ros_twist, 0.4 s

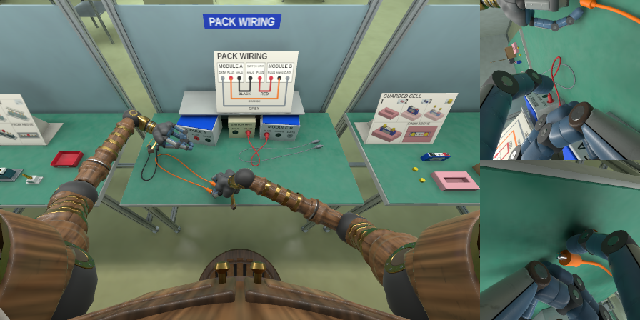R 517 113 18, 28 46 -84, 44 72 54, 0, tips 0 35 115, 25 0 178, 0 -8 139, -24 0 179. L 669 255 165, -21 -86 -46, -53 50 -68, 0, tips 0 -35 115, 25 0 179, 0 8 140, -25 0 179. Base. Head 0 56. Camera 108 2 879, 56 0 -83, 0 -100 0

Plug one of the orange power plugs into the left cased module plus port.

right_twist: {linear: {x: 0.022, y: 0.039, z: -0.002}, angular: {x: 0.00, y: 0.00, z: 0.00}}
right_gripper: {position: 0.000}
right_thumb: {thumb_x: 0.000, thumb_y: 0.000, thumb_z: 0.000}
right_index: {index_x: -0.001, index_y: 0.003, index_z: 0.003}
right_middle: {middle_x: 0.000, middle_y: 0.000, middle_z: 0.000}
right_ring: {ring_x: -0.003, ring_y: 0.000, ring_z: 0.000}
left_twist: {linear: {x: 0.000, y: 0.000, z: 0.000}, angular: {x: 0.00, y: 0.00, z: 0.00}}
left_gripper: {position: 0.000}
left_thumb: {thumb_x: 0.000, thumb_y: 0.000, thumb_z: 0.000}
left_index: {index_x: 0.000, index_y: 0.000, index_z: 0.000}
left_middle: {middle_x: 0.000, middle_y: 0.000, middle_z: 0.000}
left_ring: {ring_x: 0.000, ring_y: 0.000, ring_z: 0.000}
cmd_vel: {linear: {x: 0.000, y: 0.000}, angular: {z: 0.000}}
head: {pan: 0.00, tilt: 0.00}
